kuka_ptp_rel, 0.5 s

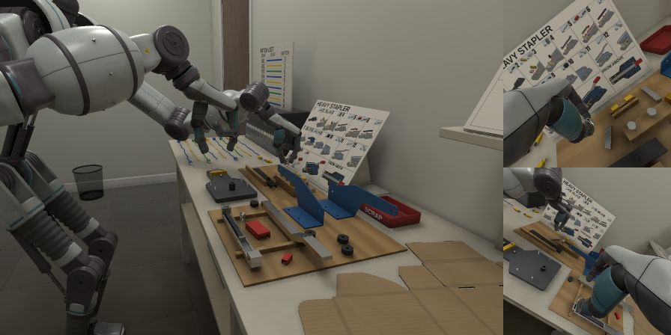R joints 27 72 0 133 61 -71 30, 560 -361 203, 0 0 -100, 98 22 0, 28, tips 22 25 153, 22 92 155, 9 54 93. L joints 70 9 -48 88 11 -89 51, 820 -64 75, 0 0 -100, -100 -9 0, 1, tips 21 -43 153, 24 -73 154, 9 -56 79. Torso joints 468. Camera 534 -1143 385, 14 95 -30, 99 -14 0

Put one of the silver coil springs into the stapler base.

R: PTP_REL {A1 0.11, A2 0.01, A3 -0.03, A4 -0.02, A5 0.04, A6 -0.03, A7 -0.01}
R: GRIP(27.4)
L: PTP_REL {A1 -5.82, A2 2.57, A3 -1.76, A4 14.85, A5 -2.67, A6 -8.62, A7 4.00}
L: GRIP(0.0)
